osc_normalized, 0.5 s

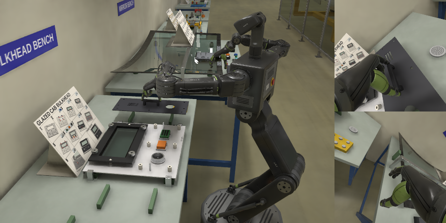R 379 -398 197, 0 0 -100, 98 18 0, 81, tips 15 -1 125, 24 94 126, 7 95 125, -10 40 66, -21 39 59. L 534 195 141, 0 0 -100, -92 -38 0, 61, tips 15 5 124, 15 -99 126, 6 -44 64, -10 -41 57, -22 -41 52. Base. Camera -417 1529 846, 48 -76 -43, -85 -53 -1

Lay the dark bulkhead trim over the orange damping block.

[0.001, 0.004, 0.001, 0.000, 0.000, 0.000, -0.68, 0.000, 0.000, 0.000, 0.000, 0.000, 0.000, 0.000, 0.000, 0.000, 0.000, 0.000, 0.000, 0.000, 0.000, 0.000, -0.260, 0.307, 0.109, 0.007, 0.001, -0.490, 0.03, 0.000, 0.000, 0.000, 0.000, 0.000, 0.000, 0.000, -0.006, -0.003, -0.005, -0.011, -0.013, -0.002, -0.006, -0.004, 0.000, 0.000, 0.000]
